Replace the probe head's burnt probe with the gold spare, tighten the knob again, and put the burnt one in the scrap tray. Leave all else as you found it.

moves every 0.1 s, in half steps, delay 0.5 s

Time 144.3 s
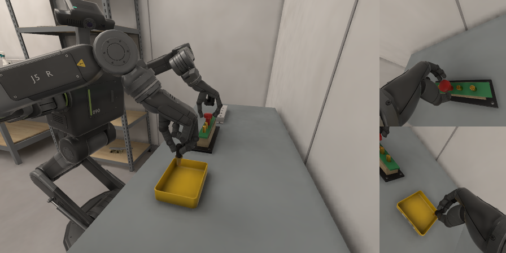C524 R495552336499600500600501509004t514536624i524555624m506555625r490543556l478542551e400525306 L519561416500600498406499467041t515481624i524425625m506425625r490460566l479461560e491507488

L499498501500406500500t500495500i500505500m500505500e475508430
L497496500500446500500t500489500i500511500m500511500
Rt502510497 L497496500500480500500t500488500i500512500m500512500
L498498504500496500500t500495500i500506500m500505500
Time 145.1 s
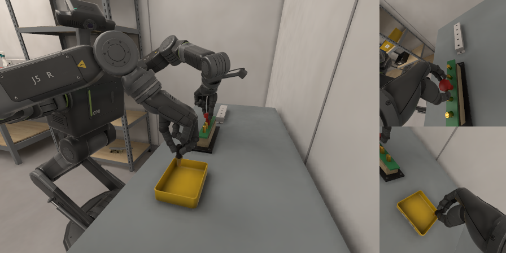C524 R495553336499600500600501509004t514536624i524555624m506555625r490543556l478542551e401525306 L519561416500600500519500402032t515477624i524429626m506429625r490460566l479461560e481503455

L498498504500518500500t507451473i496528490m499526488r500500497l501499498
L498498504499558499500i496528489l501499498e502480528
L498496504499594499500r500500497l500500498
L500498503499610499500
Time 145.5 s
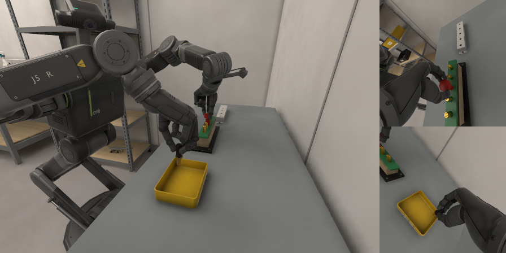C524 R495552336499600500600501509004t515536624i524556625m506555625r490543556l478542551e401525306 L519561416500600500522500402028t515475625i524432625m506431625r491460565l479461558e481503454

L500498503500614500500t509450472m495527487r499500497l500500498e494454566
L500498503500614500500e506472582
L498498504500612500500
L500498503499612499500m506519491r500499499l500499499
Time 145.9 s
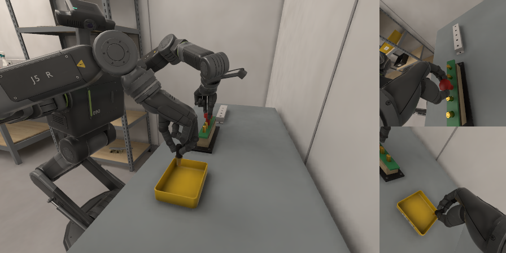C524 R495552336499600500600501509004t515536624i524556625m506555625r490543556l478542551e401525306 L519561416500600500507500400027t515474624i526432625m510431625r491460561l479460555e480500456

L501498501499612499500
L501498501499612499500
L501498499499612499500t504450472m504520490r500498499l500499499e511530608
L501498499500612500500t503451473
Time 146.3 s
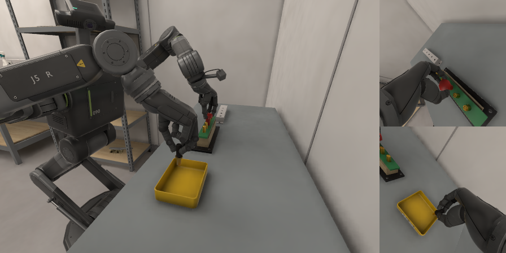C524 R495552336500600500600500509004t515536624i524556625m506555625r490543556l478542551e401525306 L519561416500600500436499423024t516474624i524432625m499436624r490460558l479460553e480492470

Rt500510497 L500498497500610500500e509548591
L499498496497604500500t502452474r499499499
L497498497497598500500
L497498497497594500500t501453475i495526490m499521490
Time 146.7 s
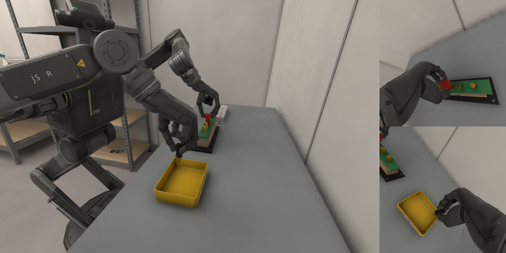C524 R495552336500600500600500509004t515536624i524556625m506555625r490543556l478542551e401525306 L519561416500600500401500490025t518474624i525432625m502435624r490460557l478459552e483494491

L496498496499594501500e528586520
L494498497499574501500e527582505
L494498497497542503500
Lt494453475i495528489m500518491
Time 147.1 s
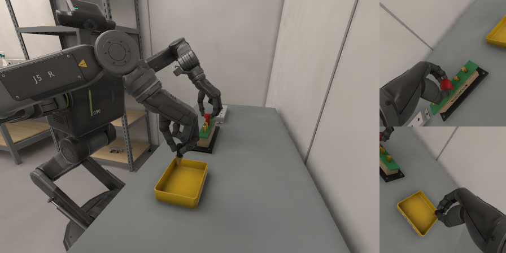C524 R495552336499600500600501509004t515536624i524556625m506555625r490543556l478542551e401526306 L519561417500600501420500560026t518474624i526432625m506434625r490458556l478458551e485502509

hold
hold
R497502503500500494500 L490498496500492503500t494462484i497521493m501513494
R497506506502500487500 L492498497500480503500t496487497i499508498m501505498
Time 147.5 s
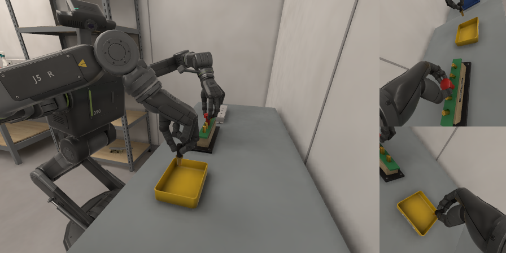C524 R495552336499600500600501509004t515536624i524556625m506555625r490543556l478542551e401526306 L520561417501600500466500594025t524474624i525431625m505436625r489457556l478458551e489517514

R494514508502500479500 L492498497499480501500t501500500i500499500m500499500
R494522511504500472500 L492498497499486501500t501500500
R494528517505500465500 L492498497t501500500i500499500
R495530518504500460500 L494496497t501500499i500499500m500500499
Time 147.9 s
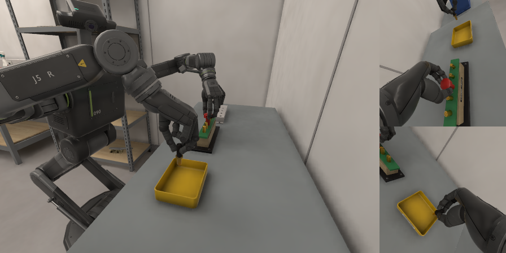C524 R495552336499600500600501509004t515536624i524556625m506555625r490543556l478542551e401526306 L520561417501600499472501596025t525474624i525431625m504437625r489457556l478458551e490519514

R494532520504500460500t499507498i499498499m501496498 L496486498t500504499i500495500m500496499r500500501
R494534520504500460500 L496470501503498503500t495510500i500491500m501489500r501503503l500501501
R494538520505500459500 L497440506501496501500t492514500i499486500m502482500r500502506l501502505
R495544521504500460500t499507498 L498418513501492501500t492512500r500501504l500501504e487464501
